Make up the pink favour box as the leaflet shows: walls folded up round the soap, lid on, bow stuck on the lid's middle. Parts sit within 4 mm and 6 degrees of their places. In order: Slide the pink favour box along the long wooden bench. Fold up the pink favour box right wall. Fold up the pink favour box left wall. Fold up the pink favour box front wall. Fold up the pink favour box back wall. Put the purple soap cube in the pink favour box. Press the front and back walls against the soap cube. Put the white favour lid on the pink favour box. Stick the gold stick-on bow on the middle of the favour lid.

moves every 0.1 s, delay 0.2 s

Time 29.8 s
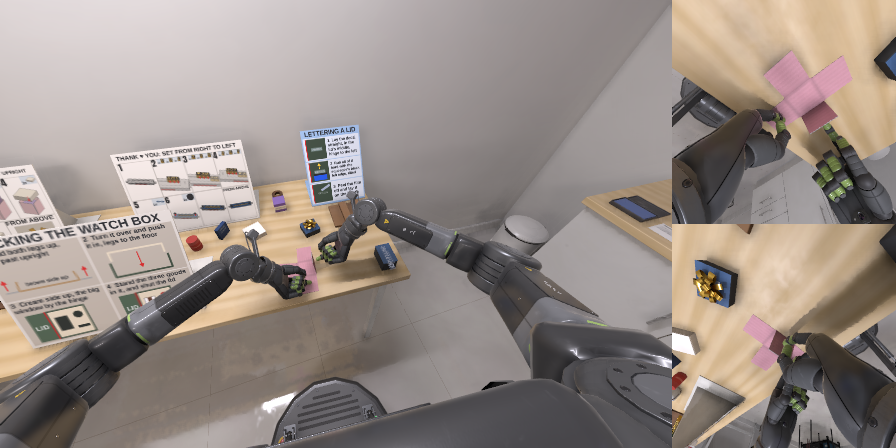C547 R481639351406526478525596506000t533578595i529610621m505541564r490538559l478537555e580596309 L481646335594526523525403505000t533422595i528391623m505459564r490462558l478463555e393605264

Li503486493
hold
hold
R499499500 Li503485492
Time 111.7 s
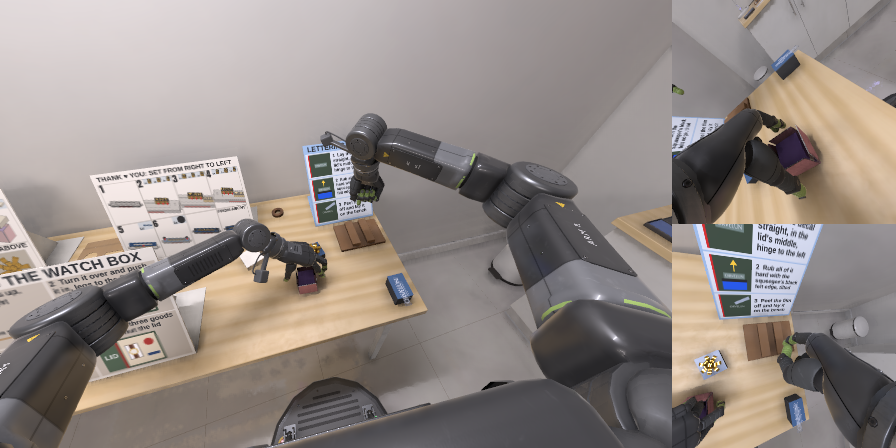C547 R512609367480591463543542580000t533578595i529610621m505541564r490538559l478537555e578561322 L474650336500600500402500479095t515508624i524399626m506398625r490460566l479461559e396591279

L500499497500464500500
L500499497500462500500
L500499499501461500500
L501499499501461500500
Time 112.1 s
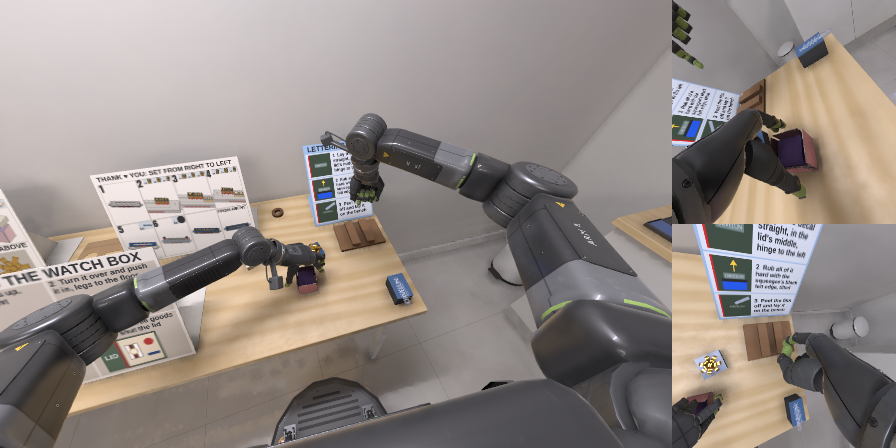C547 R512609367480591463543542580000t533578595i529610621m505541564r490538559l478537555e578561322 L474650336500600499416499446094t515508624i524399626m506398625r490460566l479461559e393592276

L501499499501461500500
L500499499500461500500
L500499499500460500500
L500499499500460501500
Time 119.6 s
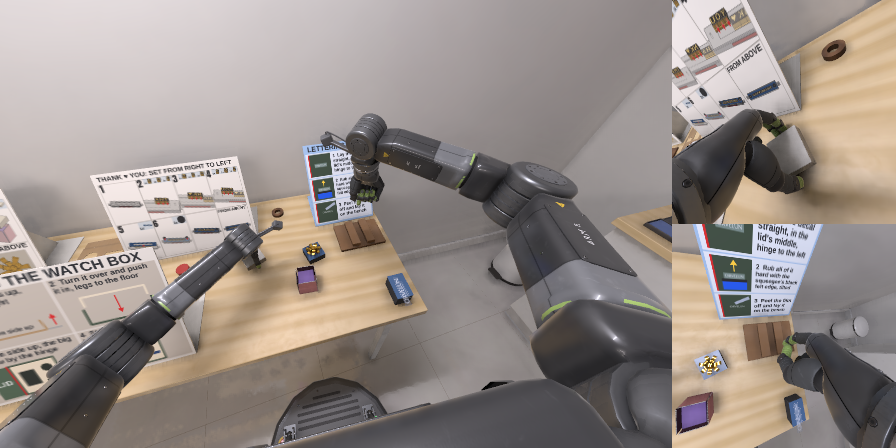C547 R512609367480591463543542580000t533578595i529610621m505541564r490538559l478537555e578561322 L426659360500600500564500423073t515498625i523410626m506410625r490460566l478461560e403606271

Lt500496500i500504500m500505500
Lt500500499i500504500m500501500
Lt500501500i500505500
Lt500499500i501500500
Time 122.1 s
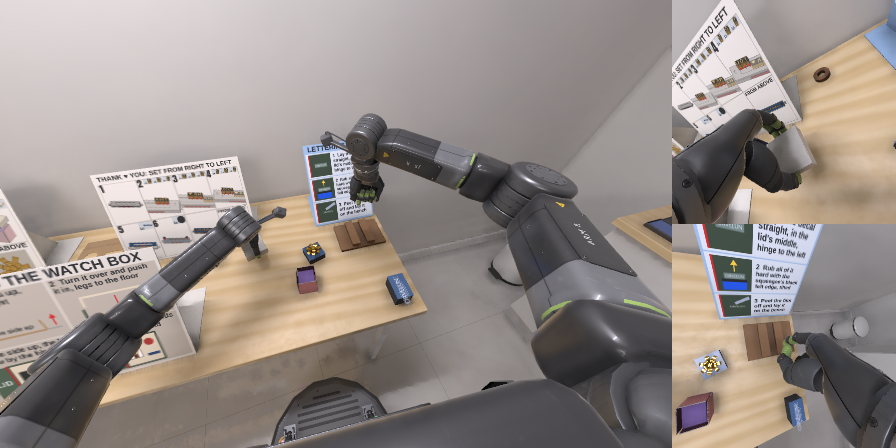C547 R512609367480591463543542580000t533578595i529610621m505541564r490538559l478537555e578561322 L435640356500600500553500416061t515493624i523417625m506417625r490458556l478458551e399601273

L554490474500521500500e508502505
L552493476499519500500e512503507
L547500478499514500500e516506506
L541507480499508500500
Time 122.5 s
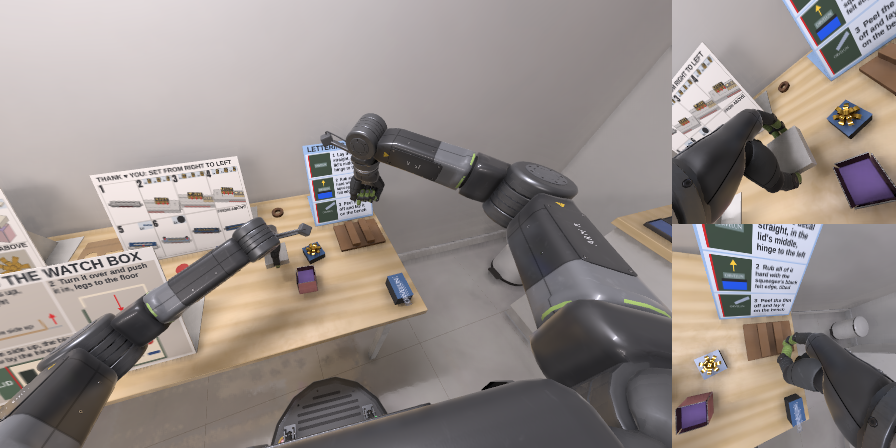C547 R512609367480591463543542580000t533578595i529610621m505541564r490538559l478537555e578561322 L455636346499600501528501404061t515493624i523417625m506417625r490458556l478458551e401603273

L536511482
L529511486
L521509489
L511505493
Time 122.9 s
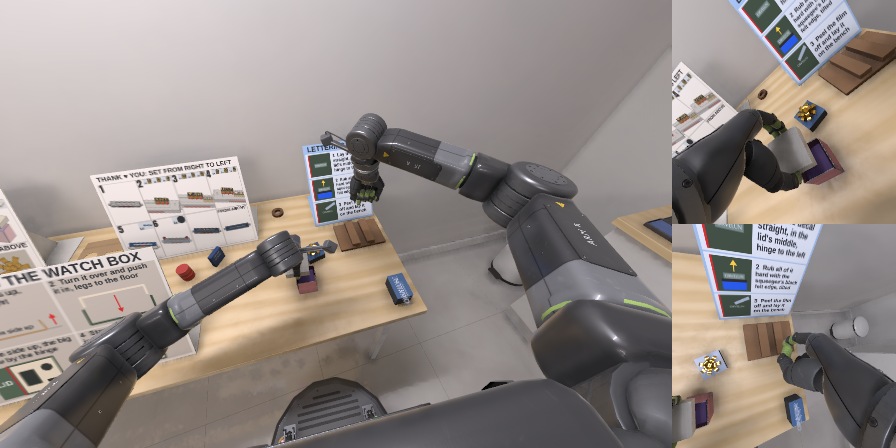C547 R512609367480591463543542580000t533578595i529610621m505541564r490538559l478537555e577561322 L470639339499600500518500402061t515493624i523417625m506417625r490458556l478458551e407606275

L505501496
hold
hold
hold
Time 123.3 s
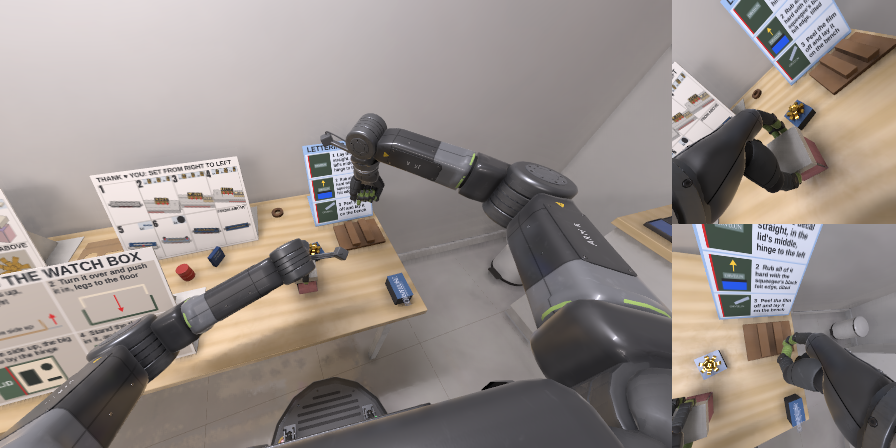C547 R512609367480591463543542580000t533578595i529610621m505541564r490538559l478537555e577561322 L475641337499600500519500402061t515493624i523417625m506417625r490458556l478458551e411608275

L500500499
L500502499
L500505499
L499507499501500500500
L500509499
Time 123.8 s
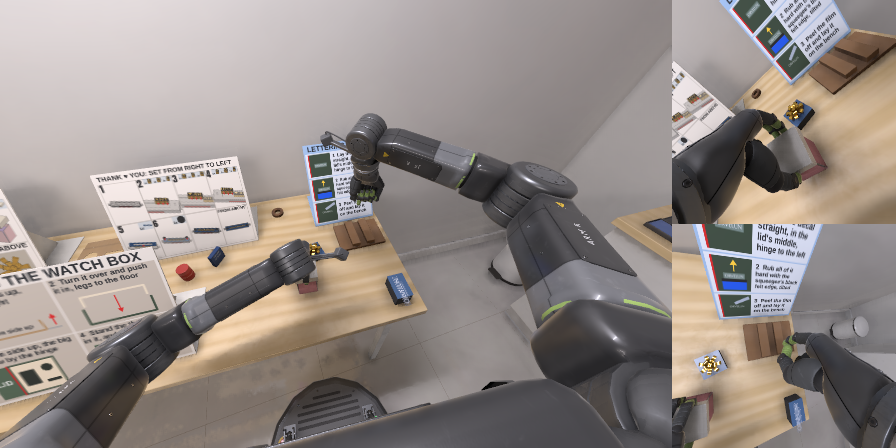C547 R512609367480591463543542580000t533578595i529610621m505541564r490538559l478537555e577561322 L475642337499600499519500402061t515493624i523417625m506417625r490458556l478458551e412609275

L499511499
L500511499
L499510499t502482499r500499499
L499508499
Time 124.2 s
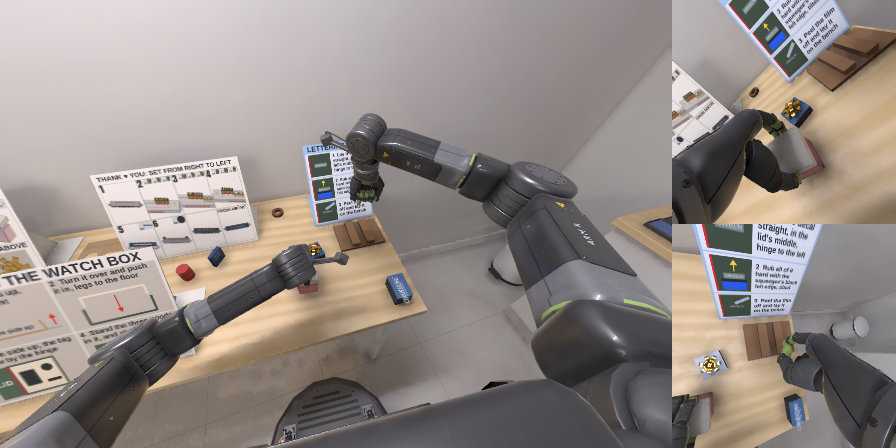C547 R512609367480591463543542580000t533578595i529610621m505541564r490538559l478537555e577561322 L475646337499600500519500402061t515493624i523417625m506417625r490458556l478458551e412610273

L499506499
hold
hold
Lt501486500i500506500m500507499
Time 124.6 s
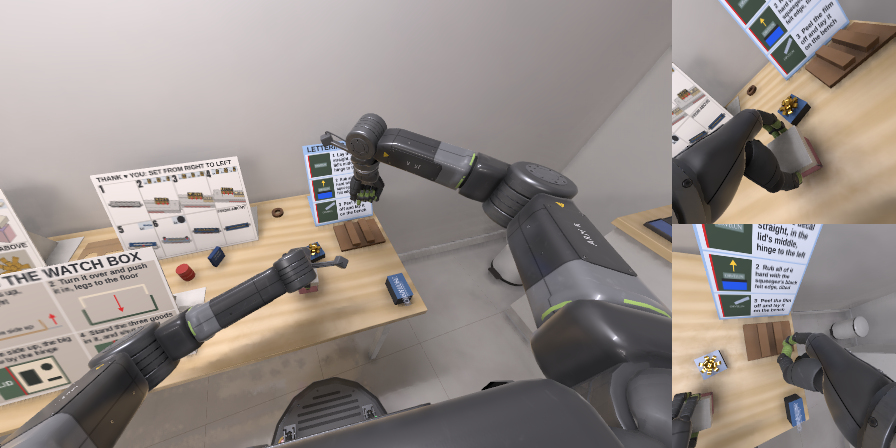C547 R512609367480591463543542580000t533578595i529610621m505541564r490538559l478537555e577561322 L475649337499600500518500402061t516493624i523417625m506417625r490457556l478458551e412611272

Lt500495500i500502500m500502500
Lt500501500i500499500m500499500
Lt500501500i500499500m500499500
Lt500502500i500498500m500498500
Lt500502500i500498500m500498500
Lt500505500i500493500m500493500r500501501l500501501
Lt500508500i500490500m500490500r500501502l501503503
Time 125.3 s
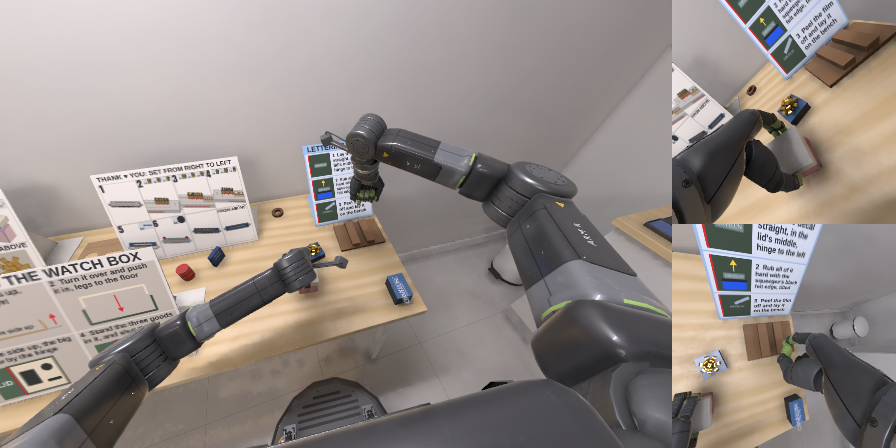C547 R512609367480591463543542580000t533578595i529610621m505541564r490538559l478537555e577561322 L475649337499600500519500402065t516495624i524415625m506415625r490457556l478458550e412611272

Lt499506500r500500505l500501504
Lr500501504l501502504
Lr500501506l501501505
L500498500t500499500
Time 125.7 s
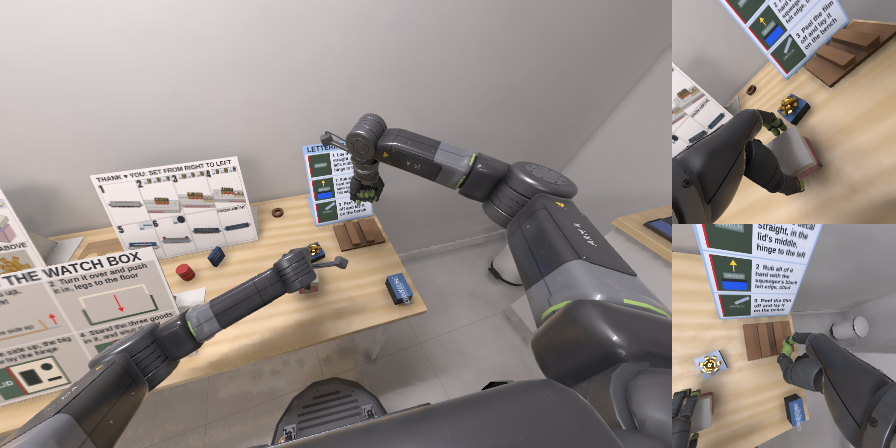C547 R511609367480591463543542580000t533578595i529610621m505541564r490538559l478537555e577561322 L475649337499600500519500402082t515503624i524405625m506406625r490458558l478460553e412611272

L500496499r500501504l500499503
L500487499r500500502l500500502
L500477500500502500500r500500502e497491509
L501469509500506500500r500500501e496484515
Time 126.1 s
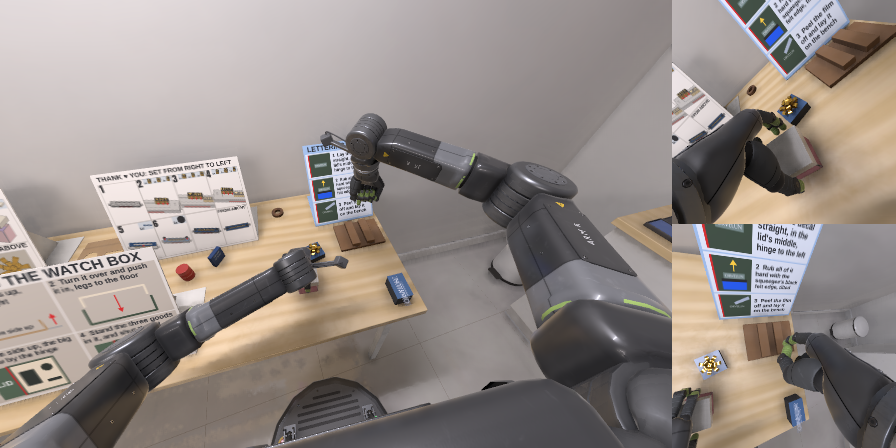C547 R512609367480591463543542580000t533578595i529610621m505541564r490538559l478537555e577561322 L475649337499600500519500402082t515502624i524404625m506405625r490459564l479461558e412611272

L502469521500512500500
L503476535500519499500
L504487544500525499500
L504497549500526499500
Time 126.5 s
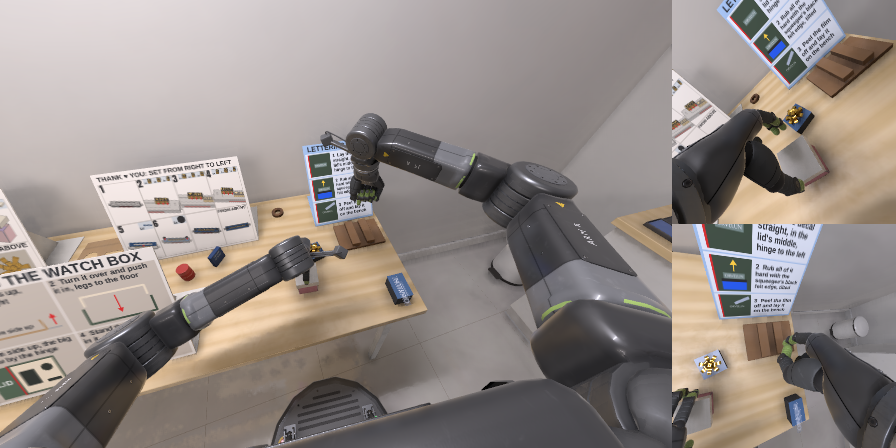C547 R512609367480591463543542580000t533578595i529610621m505541564r490538559l478537555e577561322 L475639341499600500512500401082t515502624i524404625m506405625r490460566l479461559e411606277

L504505546500522499500
L503510535501513499500
L502512523501506499500
L501509510501502500500
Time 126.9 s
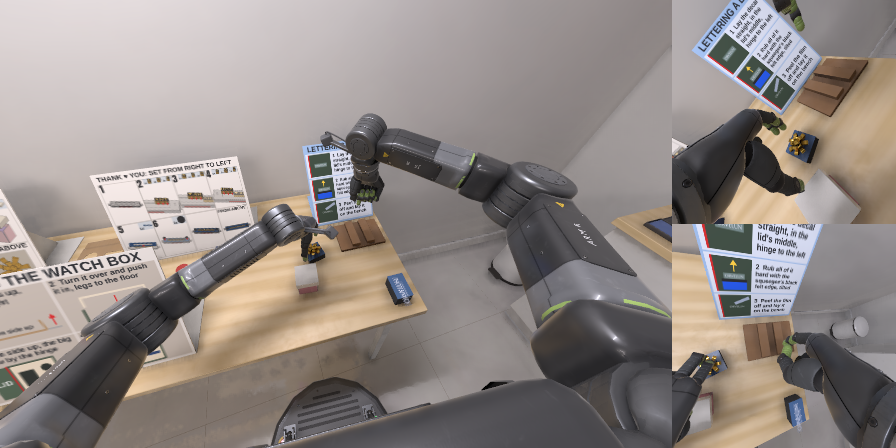C547 R512609367480591463543542580000t533578595i529610621m505541564r490538559l478537555e577561322 L477637358500600499481499402082t515502624i524404625m506405625r490460566l479461559e412599284

L500504503
hold
hold
L500504500t500494500i500506500m500506500
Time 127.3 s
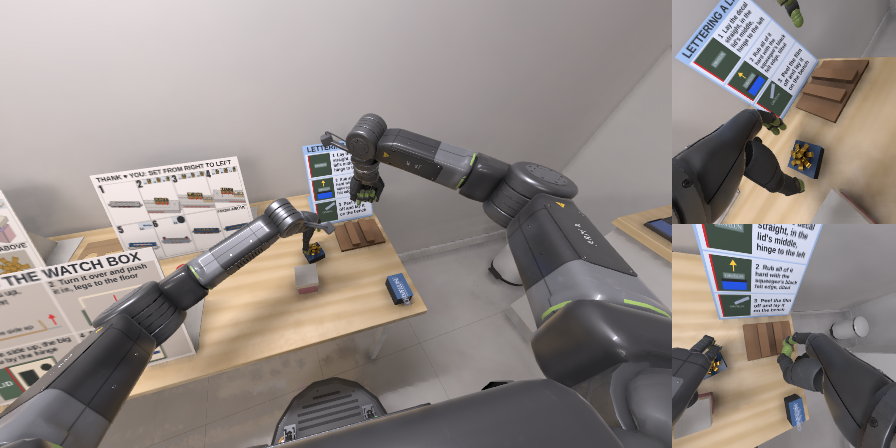C547 R512609367480591463543542580000t533578595i529610621m505541564r490538559l478537555e577561322 L478641364500600500475500403082t515502624i524404625m506405625r490460566l479461559e414598285

L500509501t500489500i500512500m500511500
L501518502t500488500i500512500m500512500
L501524502t500497500i500502500m500501500
L501526501t500491500i500504500m500504500r500500498l500499499
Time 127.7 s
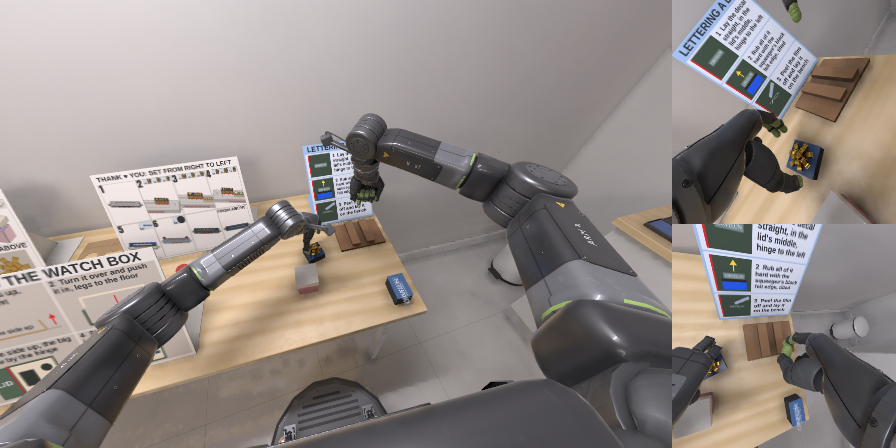C547 R512609367480591463543542580000t533578595i529610621m505541564r490538559l478537555e577561322 L478643365500600500475500403066t515494624i524413625m506412625r490460566l479461559e415599285

L500522500t500497500i500502500r500500501l500499500
L499514499t500496500i500504500m500504500r500500499e501503498
L499508499t500501500i500501500r500500501
hold
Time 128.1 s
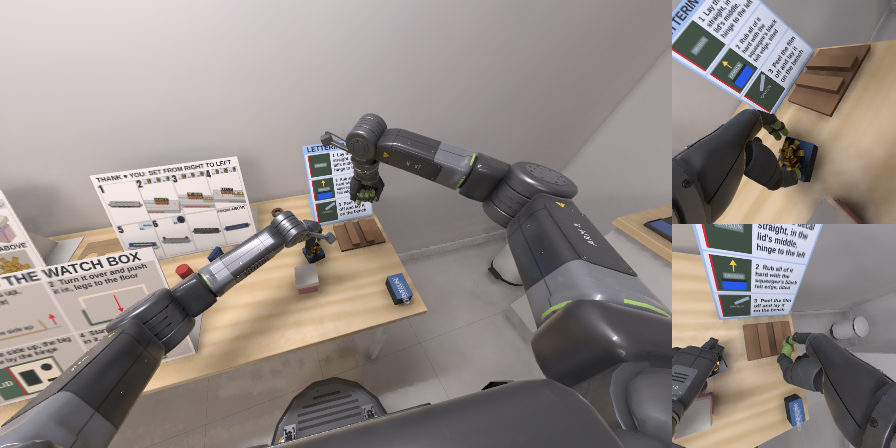C547 R512609367480591463543542580000t533578595i529610621m505541564r490538559l478537555e577561322 L478652366500600500475500403054t515487624i524418625m506417625r490460566l478461559e418602284

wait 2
Lt500501500i500503500m500503500
L500500499500500499500i500505500m500505500
Li500505500
L499500498i500505500m500505500
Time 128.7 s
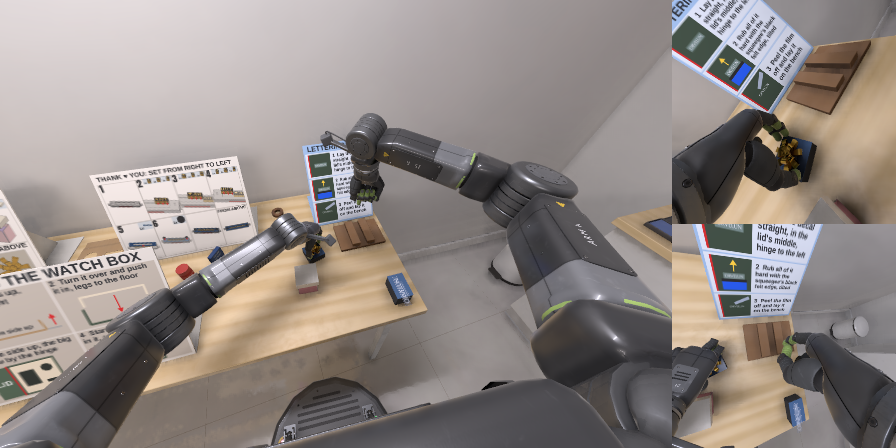C547 R512609367480591463543542580000t533578595i529610621m505541564r490538559l478537555e577561322 L478654366500600500475500403054t515489624i524420625m506419625r490460566l478460559e418602284

L499500498i500505500m500505500
Li500505500m500505500
Li500505500m500505500
Li500505500m500505500
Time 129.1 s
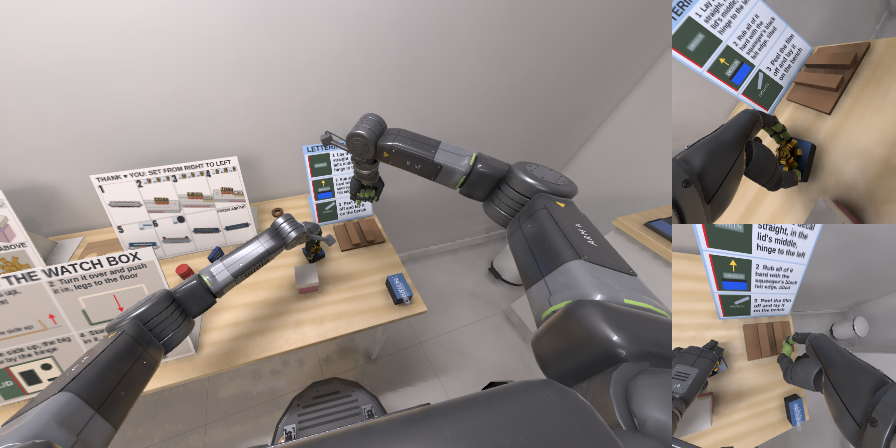C547 R512609367480591463543542580000t533578595i529610621m505541564r490538559l478537555e577561322 L478654366501600500475500403048t515489624i524426625m506426625r490460566l478460559e418602284

Li500505500m500505500
Lt500496500i500501500m500501500
Lt500493500r500500498l501500498
Lr500500497
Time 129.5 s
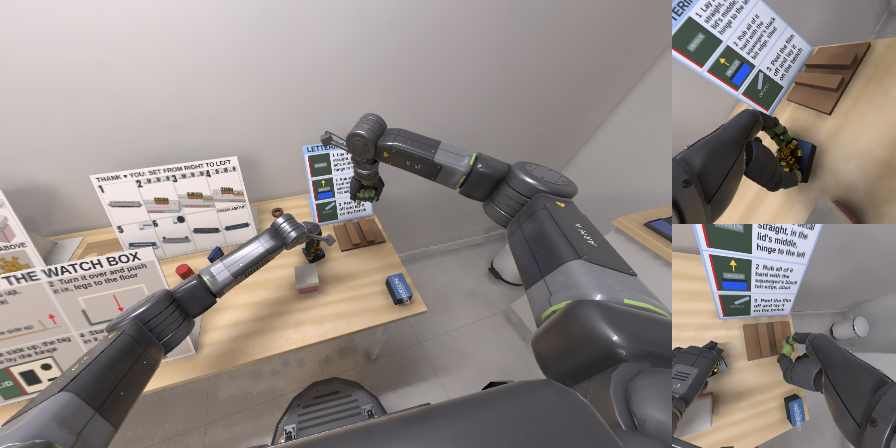C547 R512609367480591463543542580000t533578595i529610621m505541564r490538559l478537555e577561322 L478654366501600500475500403044t515490624i524431626m506431625r490460566l478460559e418602284

Lt500493499i500502499m500502499l500500497
L499499499i500504499m500503499r500500497
L499497500r500499498l500500498
L499491499r500499498
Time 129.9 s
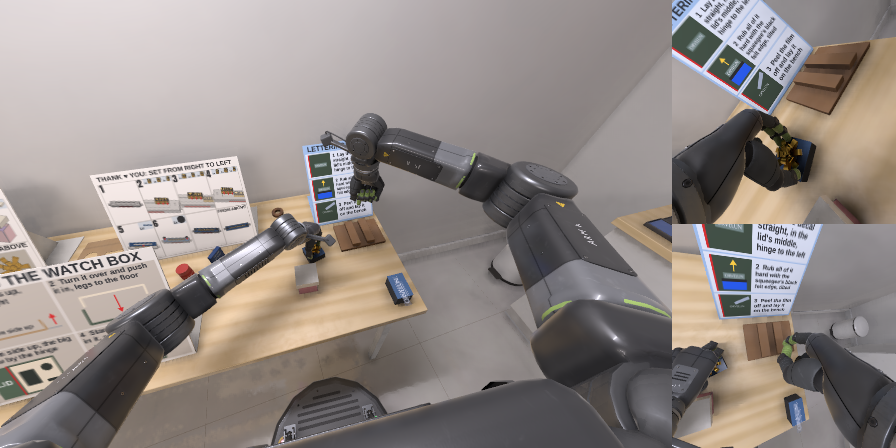C547 R512609367480591463543542580000t533578595i529610621m505541564r490538559l478537555e577561322 L478654366501600500475500403043t515488624i524429625m506429625r490460563l479460557e418602284

L499483500
L500476499
L500471499
L500473498
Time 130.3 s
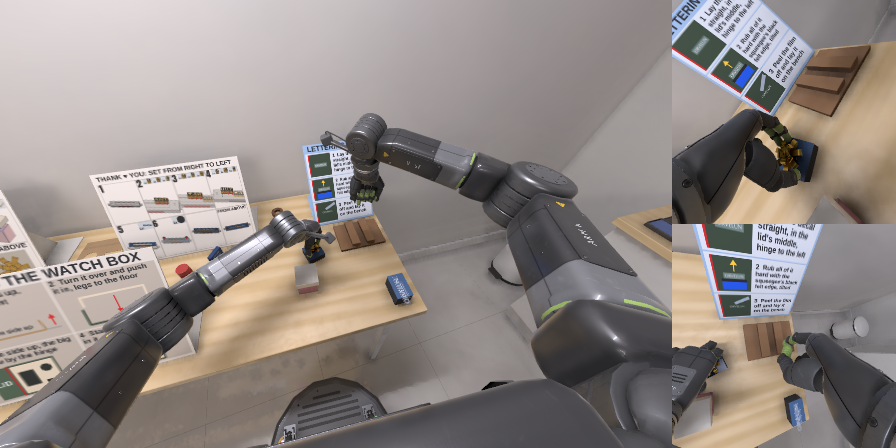C547 R512609367480591463543542580000t533578595i529610621m505541564r490538559l478537555e577561322 L478650366501600500475500403043t515488624i524430625m506430625r490459561l479460555e417601284

L499478499
L499486499
hold
L500497499
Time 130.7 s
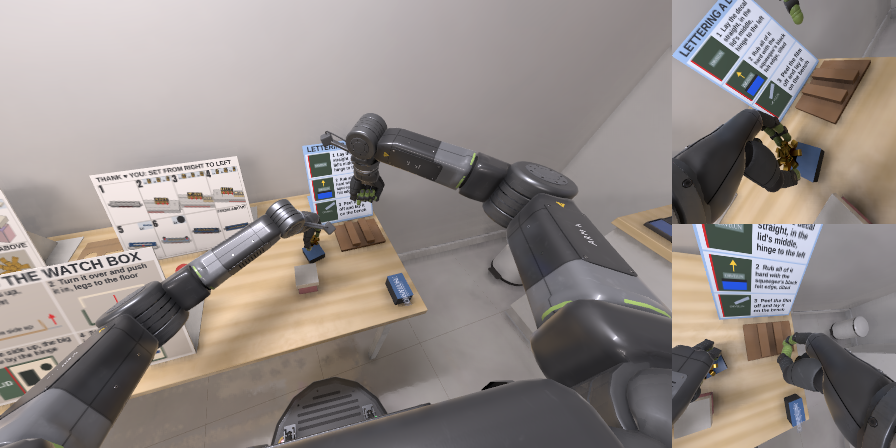C547 R512609367480591463543542580000t533578595i529610621m505541564r490538559l478537555e577561322 L478641366501600500475500403043t515488624i524430625m506430625r490459561l479460555e415598286

hold
hold
L499495493500503500500
L499490485500507500500t501494500i499503500
L497482473500514500500e477494493
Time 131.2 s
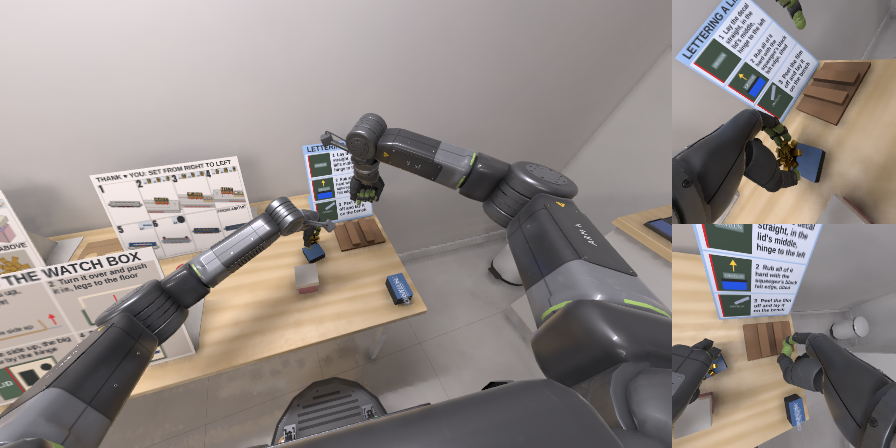C547 R512609367480591463543542580000t533578595i529610621m505541564r490538559l478537555e577561322 L478640366501600500475500403043t515488624i524430625m506430625r490459561l479460555e415598286

L496477464500519500500e470491490
L495478458500520500500e467492487
L495485456500518500500e470496484
L495496457500513500500
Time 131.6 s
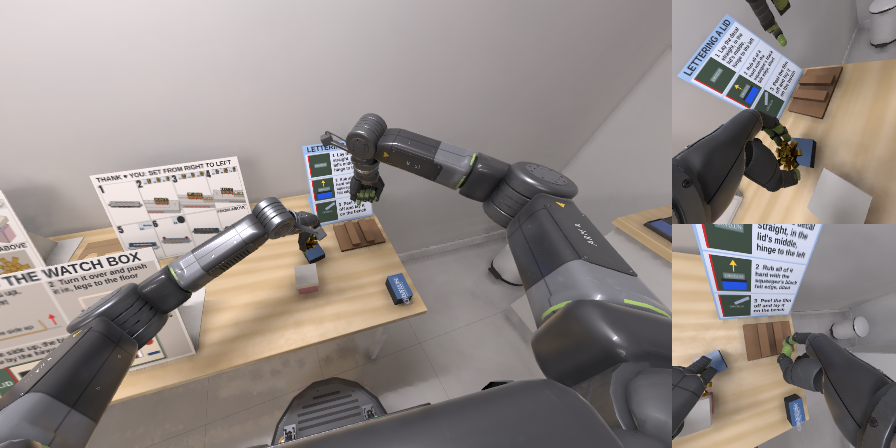C547 R512609367480591463543542580000t533578595i529610621m505541564r490538559l478537555e577561322 L477634356500600500458500409043t515488624i524430626m506430625r490459561l479460555e408596283

L496504463500507500500
L497509472
L498507481499501500500
L499504490
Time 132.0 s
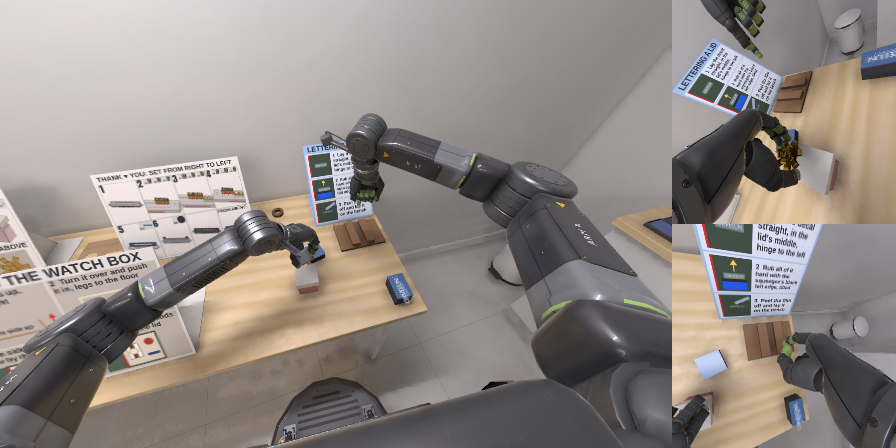C547 R512609367480591463543542580000t533578595i529610621m505541564r490538559l478537555e578561322 L476633341500600501445501417043t515488624i524430626m506430625r490459561l479460555e398596277

hold
hold
hold
L499502499
L500505500
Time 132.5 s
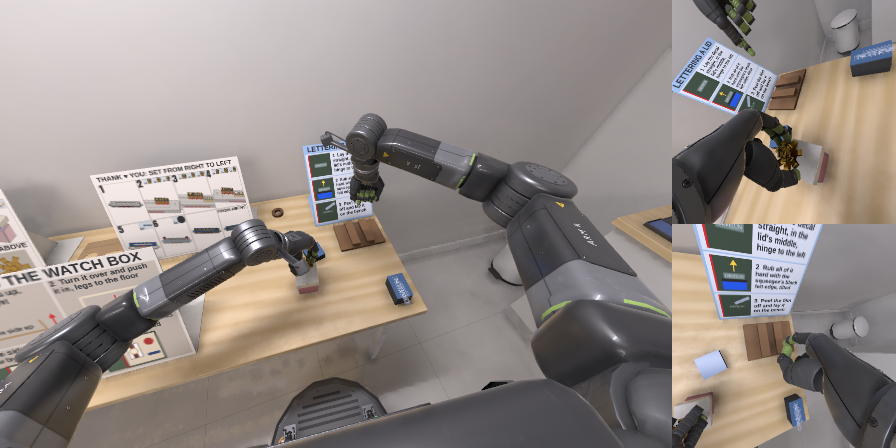C547 R512609367480591463543542580000t533578595i529610621m505541564r490538559l478537555e577561322 L476635337500600500444500417043t515488624i524430626m506430625r490459561l479460555e396598274

L500512499
L501516499
L501518498
L501516499
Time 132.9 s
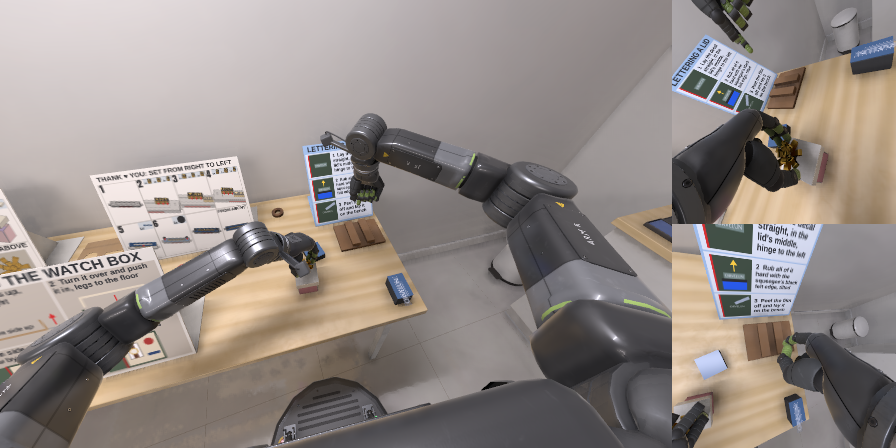C547 R512609367480591463543542580000t533578595i529610621m505541564r490538559l478537555e577561322 L476638338500600500444500417043t515488624i524430626m506430625r490459561l479460555e397598274

L501511499
L500506499
L500501499
hold
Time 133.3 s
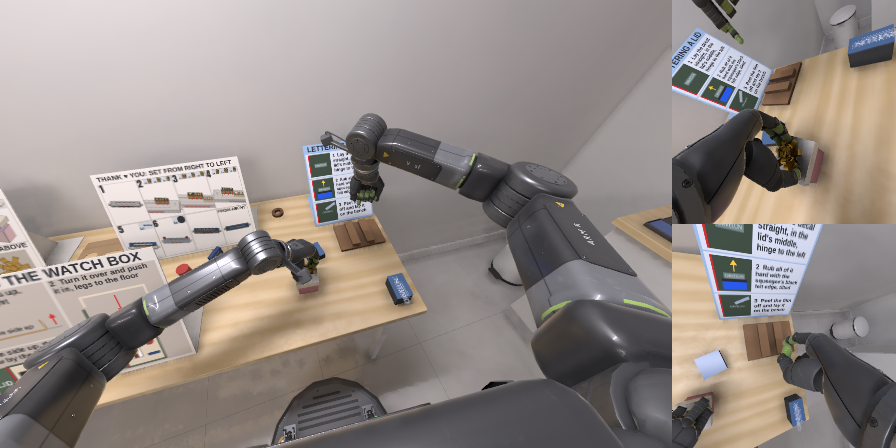C547 R512609367480591463543542580000t533578595i529610621m505541564r490538559l478537555e577561322 L476644338500600500444500417043t515488624i524430626m506430625r490459561l479460555e398601272

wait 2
Lt500497500i500502500m500501500
Lt501500500i500501500m500501500
Lt500501500i500499500m500499500
Lt500502500i500498500m500498500
Lt500502500i500497500m500497500
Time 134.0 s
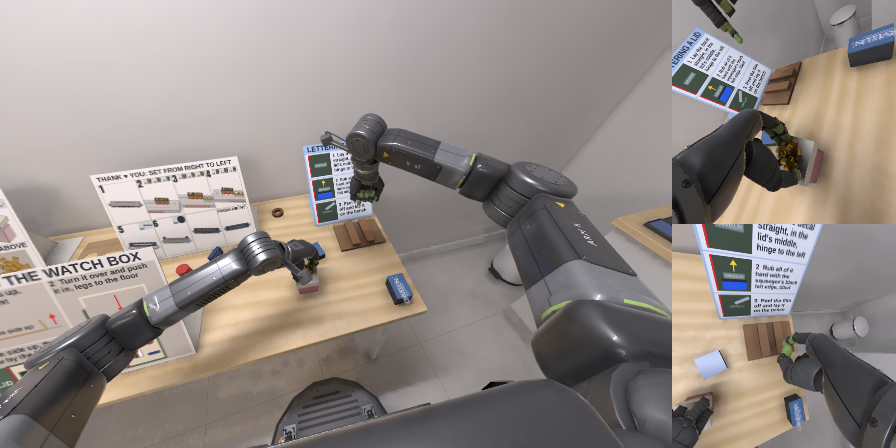C547 R512609367480591463543542580000t533578595i529610621m505541564r490538559l478537555e577561322 L476644338500600500444500417044t515488624i524430626m506429625r490459561l479460555e398601272

Lt500503500i500497500m500497500
Lt500504500i500491500m500491500r500500502l500500502
Lt500501500i500491500r500501503
Lt500498500m500494500l500501502
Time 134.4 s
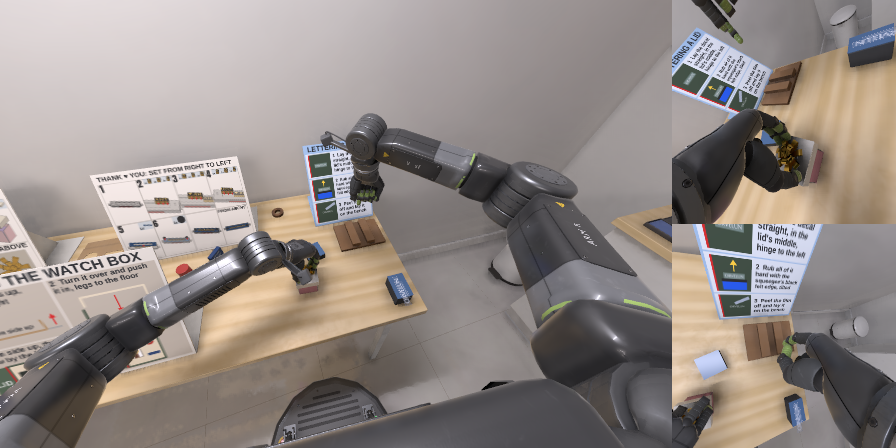C547 R512609367480591463543542580000t533578595i529610621m505541564r490538559l478537555e577561322 L476644338500600500444500417049t515491624i524427626m506427625r490459561l479460555e398601272

Lt500496500r500500502l500500502
Lr500500502
L500497499l501500502
L500491499
L500484500r500500501
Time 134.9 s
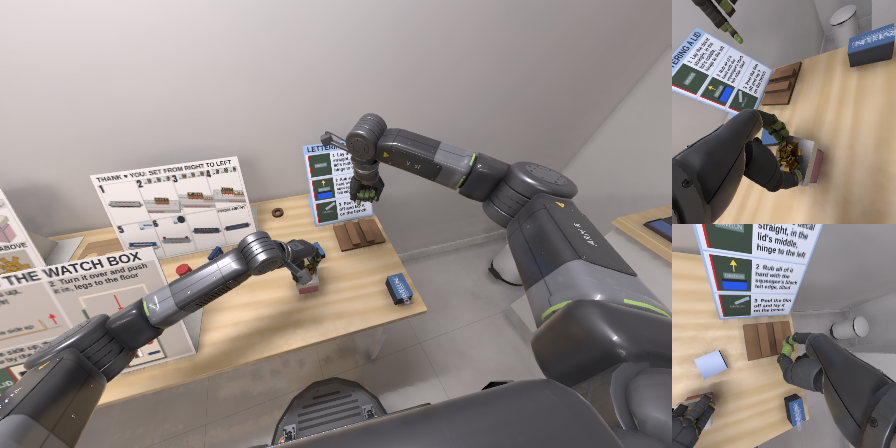C547 R512609367480591463543542580000t533578595i529610621m505541564r490538559l478537555e577561322 L476644338500600500444500417056t516490624i524418626m506418625r490460565l478461558e398601272

L500481500
L500482499
L500486498
hold
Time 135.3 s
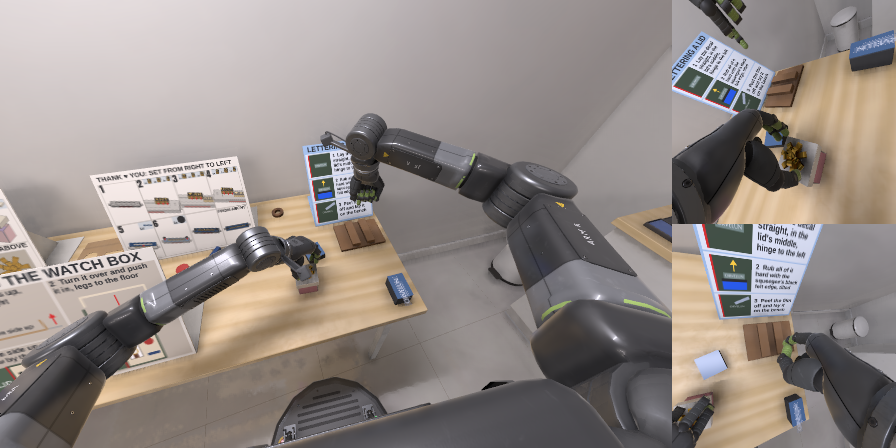C547 R512609367480591463543542580000t533578595i529610621m505541564r490538559l478537555e577561322 L476640338500600500444500417056t516489624i524418626m506418625r490460566l479461560e397600273

hold
hold
Lt500499500
Lt515491501i500491499m500495501r500500501
Lt541471494i502469493m500480502r499500517l500501504
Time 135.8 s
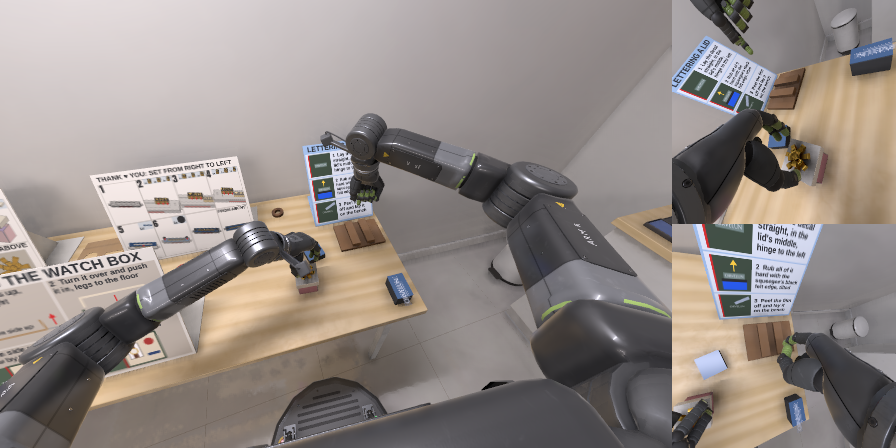C547 R512609367480591463543542580000t533578595i529610621m505541564r490538559l478537555e577561322 L476636338500600500444500417056t516489624i524418626m506418625r490460566l479461560e397599274

Lt553449478i502452482m499455496r496473548l496493528
Lt537433461i502456478m498441481r492421546l487461544
Lt497431454i501474483m498452476r493402515l479424524
Lt484455468r496424483l483426497
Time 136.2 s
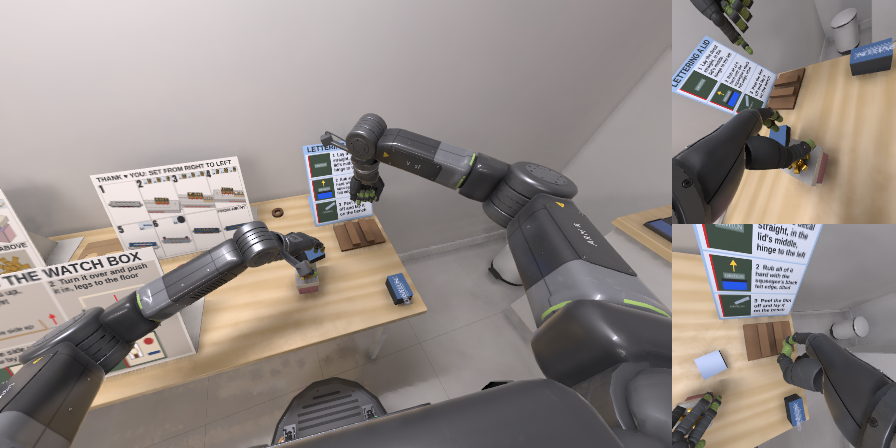C547 R512609367480591463543542580000t533578595i529610621m505541564r490538559l478537555e577561322 L476636338500600500444500417056t565453613i526379615m506384626r488450603l481459578e397599274

Lt488483488i500492492m500496496r500477488l493463489
Lt496499502i501498499m500510508r501497497l498490493
Lt497509511i502510509m500557522r502528516l501507505
Lt488514516i502519516m500598496r505577507l508541513
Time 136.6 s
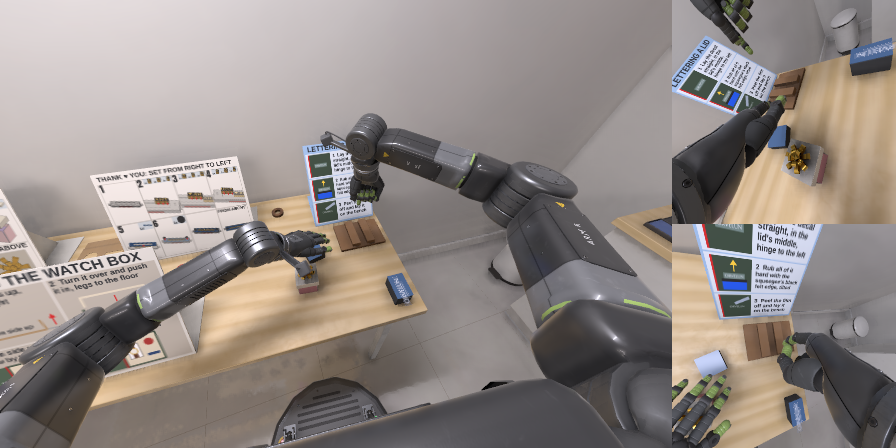C547 R512609367480591463543542580000t533578595i529610621m505541564r490538559l478537555e577561322 L476636338500600500444500417028t559398575i527359600m505351606r483363605l458385592e397599274

Lt479519515i501525517m501593455r507596467l518574491
Lt480515508m503552442r505567441l517567460
Lt486507501i500513506r502522449l517532452
Lt494504500l505505470
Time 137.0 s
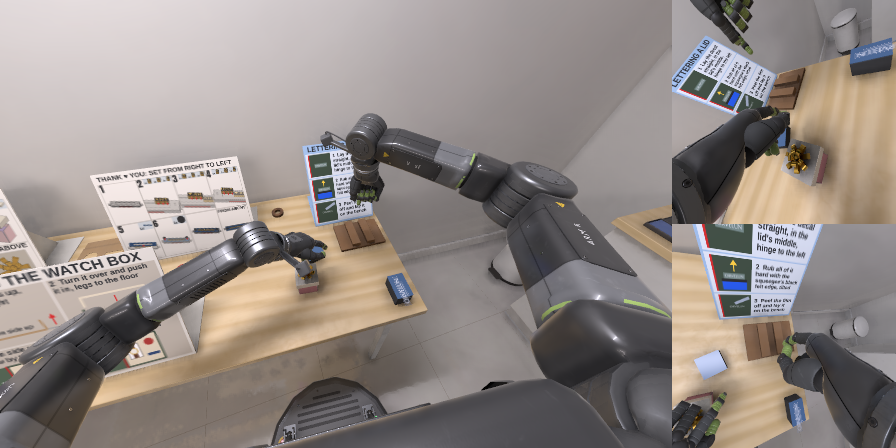C547 R512609367480591463543542580000t533578595i529610621m505541564r490538559l478537555e577561322 L476636338500600500444500417000t542415593i529381617m506457590r489456596l466448596e397599274

Lt498503502m500499494l500499493
L498499498t500503502i500501501r500500498l500499498
L491497492498499502500t500502501m500499497r500499498l500500498
L483497483495499504500l500500498
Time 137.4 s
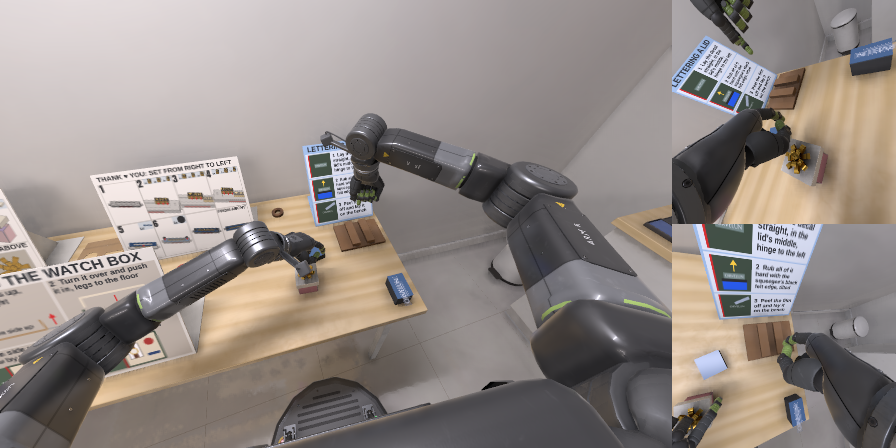C547 R512609367480591463543542580000t533578595i529610621m505541564r490538559l478537555e577561322 L476636338500600500444500417000t533421594i529390621m506460566r490463560l478463557e397599274

L473497474493500505500e480489491
L469500470491500506500e477488487
L474505476e482492488
L486509486496500503500
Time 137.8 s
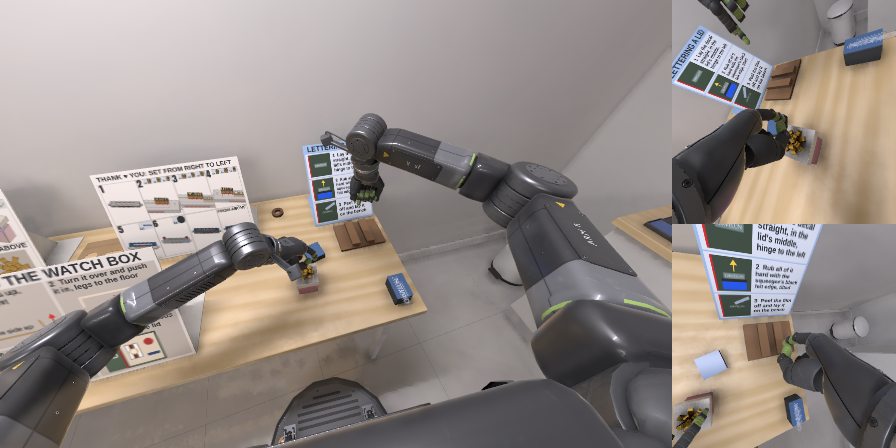C547 R512609367480591463543542580000t533578595i529610621m505541564r490538559l478537555e577561322 L469636331496600494445492417000t533422595i529390622m506460564r490462558l478462555e393597272

L496510495
L499506499
L500503500
hold
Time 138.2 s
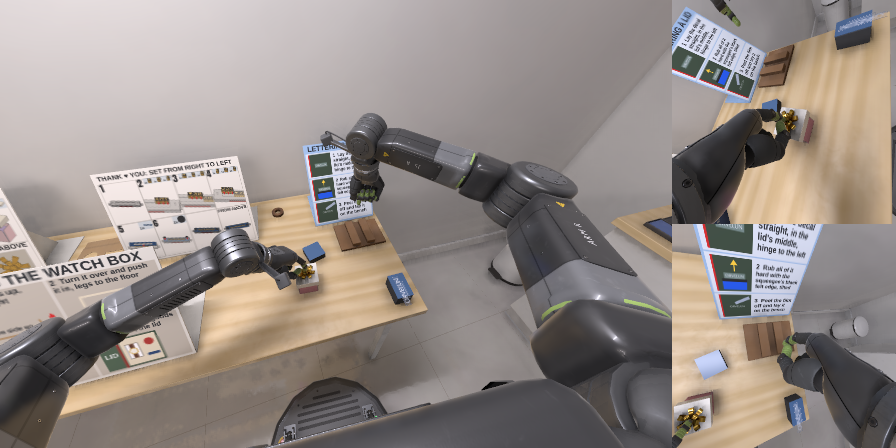C547 R512609367480591463543542580000t533578595i529610621m505541564r490538559l478537555e578561322 L464639326492599489445486417000t533422595i529390622m506460564r490462558l478462555e388595268

hold
hold
hold
hold
hold
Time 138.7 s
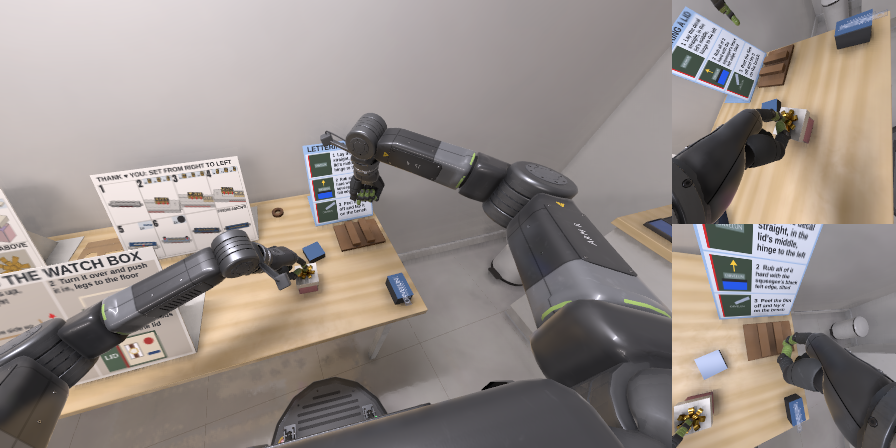C547 R512609367480591463543542580000t533578595i529610621m505541564r490538559l478537555e578561322 L464639326492599489445487417000t533422595i529390621m506460564r490462558l478462555e388595268

hold
Li500500499
hold
Li500501500
hold
hold
Li500502501
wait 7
L500498499
L500495499
L500486499
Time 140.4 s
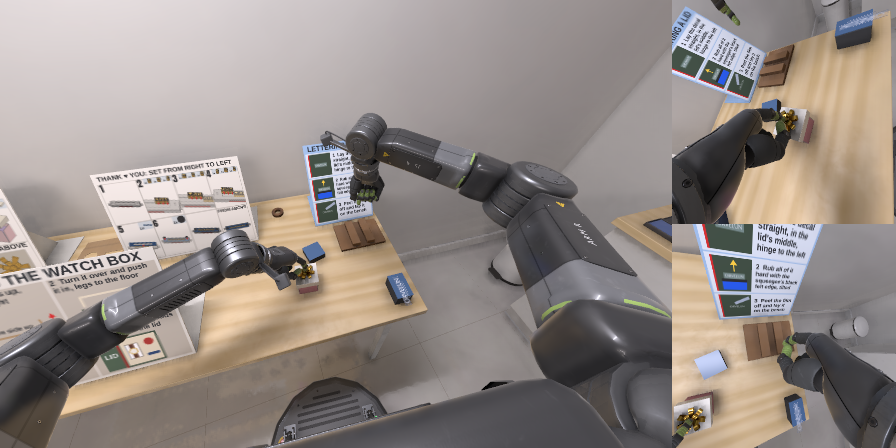C547 R512609367480591463543542580000t533578595i529610621m505541564r490538559l478537555e577561322 L464639326492599489445487417000t533422595i529390621m506460564r490462558l478462555e388595268

L498476498i500500501
L489467495501498499500i500499500
L477465491502495499500
L464468484503493498500
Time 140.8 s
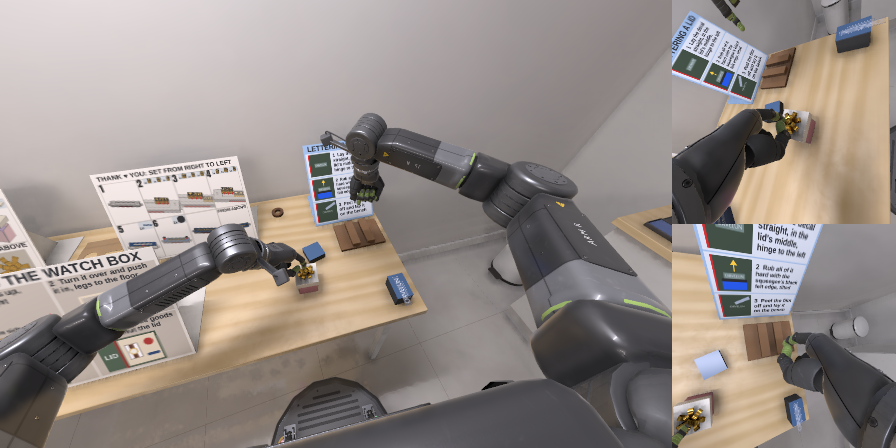C547 R512609367480591463543542580000t533578595i529610621m505541564r490538559l478537555e577561322 L463633326492599489445486417000t533422595i529391622m506460564r490462558l478462555e388594269

L454471480504491498500
L449475478504490498500
L449477478504490498500
L450477478505490498500
